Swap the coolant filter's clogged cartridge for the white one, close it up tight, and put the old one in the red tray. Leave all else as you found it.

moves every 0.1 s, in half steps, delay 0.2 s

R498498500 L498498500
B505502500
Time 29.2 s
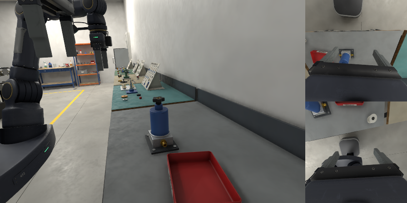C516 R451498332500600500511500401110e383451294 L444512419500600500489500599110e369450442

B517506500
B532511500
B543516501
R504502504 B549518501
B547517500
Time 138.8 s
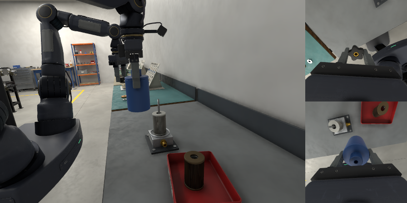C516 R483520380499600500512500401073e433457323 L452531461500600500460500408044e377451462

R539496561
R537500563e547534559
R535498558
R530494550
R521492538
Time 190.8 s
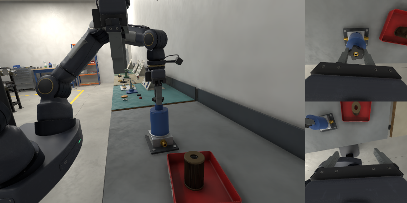C516 R477508344500600500512500401110e409452306 L498546405500600500509500400044e437470452

L498498502500524500500
L498498502500522500500
L498498502500514500500
hold
hold
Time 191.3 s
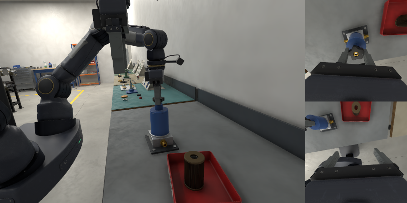C516 R478508344500600500512500401110e409452306 L498546405500600500488500401044e438471453

L498498502500510500500
L498498502500520500500
L496498502500524500500
L496498502500524500500
L496498500500524500500
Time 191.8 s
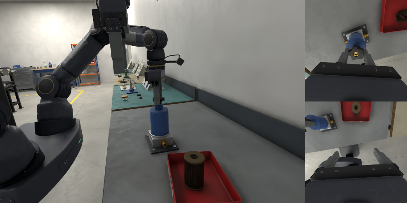C516 R477508344500600500512500401110e409452306 L498546405500600500479500402044e438472454

L498500500500522500500
L498500500500514500500
hold
hold
L498500500500500500520
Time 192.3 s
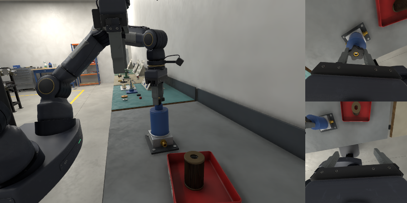C516 R477508344500600500512500401110e409452306 L498546405500600500461500408044e439473454

hold
hold
hold
hold
L496498500
L496498500500498500500
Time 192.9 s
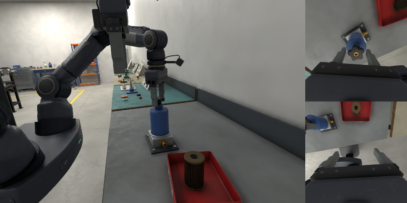C516 R478508344500600500512500401110e409452306 L498546405500600500460500408064e439473454

L498498500500484500500
L500498500500468500500
L500498500500446500500
L498498500500430500500
L496498500500418498500
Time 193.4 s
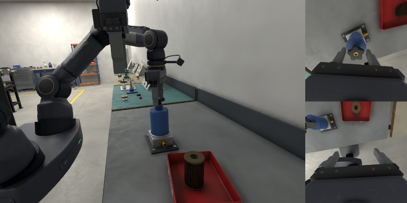C516 R477508344500600500512500401110e409452306 L498546405499600500475500403064e439472454

L498498500500412498500
L498500500500408500500
L498500500500408500500
L498498500500408500500
L498498500500406500500
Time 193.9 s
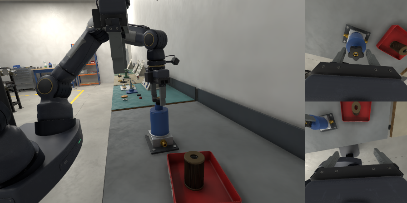C516 R477508344500600500512500401110e409452306 L498547405500600500550500413064e436469450

L498498500500410500500
L498498500500406500500
L498498500500406500500
L498498500500408500500
L498498502500416500500
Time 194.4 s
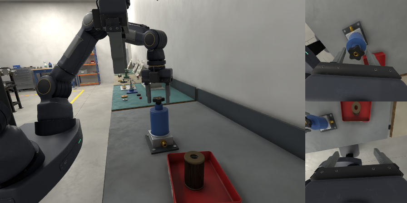C516 R477508344500600500512500401110e409452306 L498546405500600500598500479064e434466445

L498498502500422500500
L498498502500438500500
L498498502500456500500
L498498500500476500500
hold
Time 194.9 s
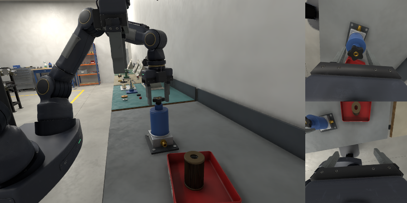C516 R477508344500600500512500401110e409452306 L498546405500600500588500548064e432463440

hold
L496498502500500500460
L496498502500500500460
L498500500500500500460
L498500500
hold
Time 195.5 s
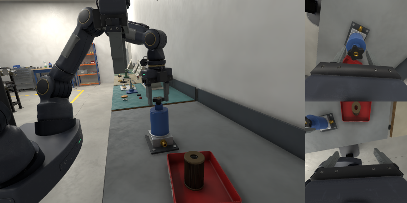C516 R477508344500600500512500401110e409452306 L498546405500600500586500551064e432463440

L498498500500500500460
L498498500500500500490
L498498500500500500490
L498498500500500500490
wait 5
L498498500500510500500
L498498500500520500500
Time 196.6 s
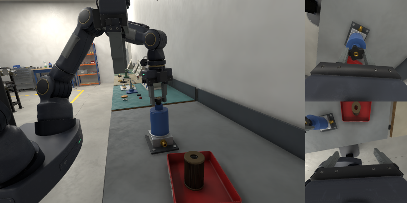C516 R477508344500600500512500401110e409452306 L498546405500600500586500551044e432463440

L498498500500524500500
L498500500500524500500
L498500498500526500500
L498498498500526500500
L498498498500526500500
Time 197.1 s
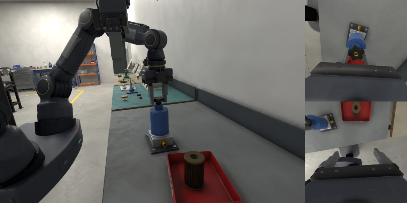C516 R477508344500600500512500401110e409452306 L498546405500600500593500536044e433464441

L498498500500524500500
L498498500500516500500
hold
hold
L498498500500510500500
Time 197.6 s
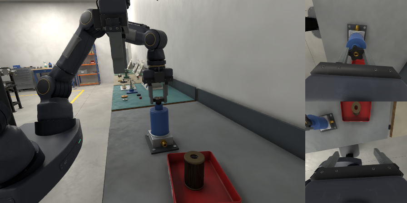C516 R477508344500600500512500401110e409452306 L498546405500600500598500520044e433464442

L498498500500514500500
L498498500500516500500
L498498500500516500500
hold
L498498500500508500500
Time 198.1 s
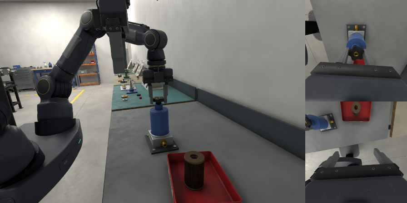C516 R477508344500600500512500401110e409452306 L498546405500600500599500511044e433465443

hold
hold
L498498500500510500500
L498498500500514498500
L498498500500518498500
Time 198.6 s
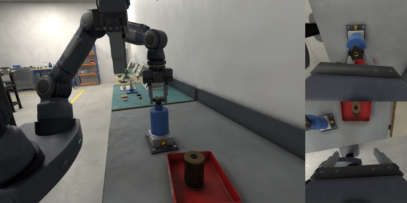C516 R477508344500600500512500401110e409452306 L498546405500600500600500508044e433465443

L498498502500518500500
hold
hold
hold
L498498502500512500500
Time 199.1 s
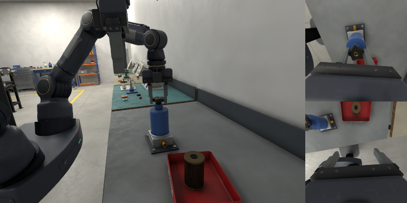C516 R477508344500600500512500401110e409452306 L498546405500600500600500500044e434465443

L498498502500516500500
L498498500500518500500
L498498500500518500500
L498498500500516500500
hold
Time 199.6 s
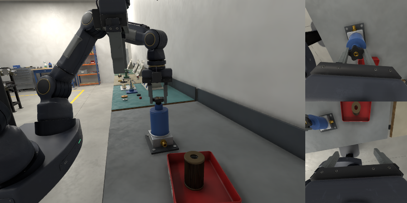C516 R477508344500600500512500401110e409452306 L498546405500600500600500493044e434465444

hold
L498498500498512500500
L498498500498518500500
L498498500500520498500
L498498500500520498500
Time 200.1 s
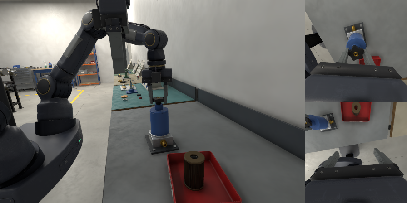C516 R477508344500600500512500401110e409452306 L498546405500600500599500486044e434465444

L498496500500522500500
L496496500500522500500
hold
hold
hold
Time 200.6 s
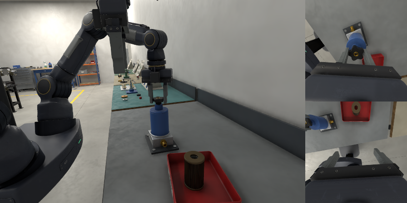C516 R478508344500600500512500401110e409452306 L498546405500600500597500476044e434466445

L496496500500508500533
hold
hold
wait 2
L500500502
hold
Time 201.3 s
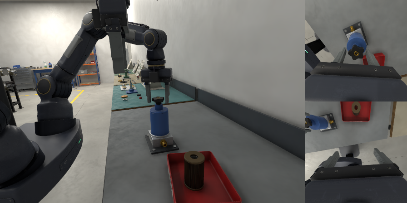C516 R477508344500600500512500401110e409452306 L498546405500600500596500473076e434466445

hold
L496494500500500500505
L496482500
L498470500500500500513
L498462500
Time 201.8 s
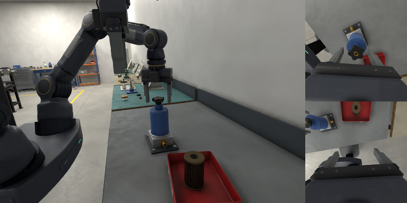C516 R478508344500600500512500401110e409452306 L498545405500600500596500472081e434465445

L494458504500496498507
L489458513500490498500
L480456526500480500508
L471450538500472500500
L464446547500466500500
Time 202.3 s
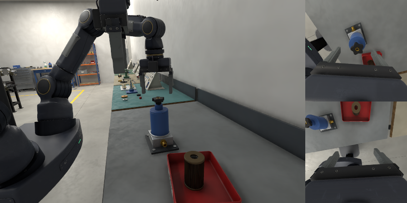C516 R477508344500600500512500401110e409452306 L497536407500600500597500477104e431463446

L456450552500464500500
L454460552500464500503
L452466552500464502500
L452468554500464502500
L450470560500464500500
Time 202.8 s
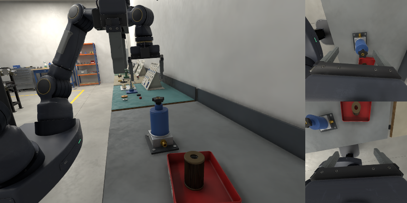C516 R477508344500600500512500401110e409452306 L487524419501600500600499508108e417456452

L445472566500464500500
L441476569500464500500
L437480571500462500500
L435484571500462500500
L441490567500468502500
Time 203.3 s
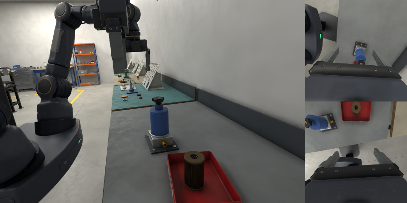C516 R477508344500600500512500401110e409452306 L472517437501600500590499543108e396451459

L452496552500476502500
L469498535500484502500
L485498515500492500500
hold
hold
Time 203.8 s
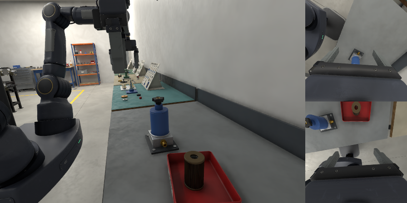C516 R477508344500600500512500401110e409452306 L462515449500600500580500560108e384451461

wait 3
L500498498
hold
L498500498
hold
hold
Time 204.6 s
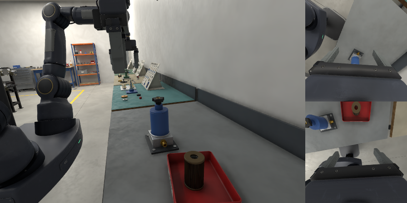C516 R477508344500600500512500401110e409452306 L462515449500600500580500560108e385451461

hold
hold
hold
hold
hold
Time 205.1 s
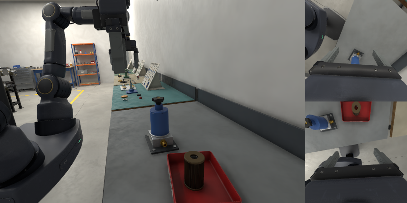C516 R477508344500600500512500401110e409452306 L462516449500600500580500560108e385451461

hold
hold
hold
hold
hold
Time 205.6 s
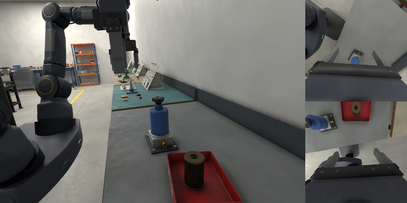C516 R477508344500600500512500401110e409452306 L462516449500600500580500560108e385451461

done
